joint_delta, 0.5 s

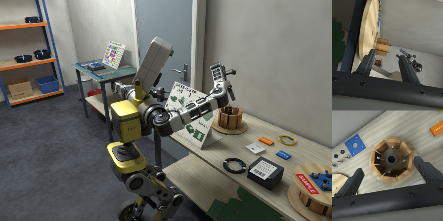R joints 108 13 -89 69 79 -90 -114, 592 -64 1026, 46 -9 -88, -19 -98 0, 108. L joints -5 78 -16 79 5 62 -26, 453 410 874, 63 -78 0, 0 0 100, 50. Torso joints 302. Base. Camera -393 -1071 1620, 42 79 -46, 88 -48 -2

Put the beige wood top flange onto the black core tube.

R544473521430524462452500 L482516515512514495500500 T450 B500500500
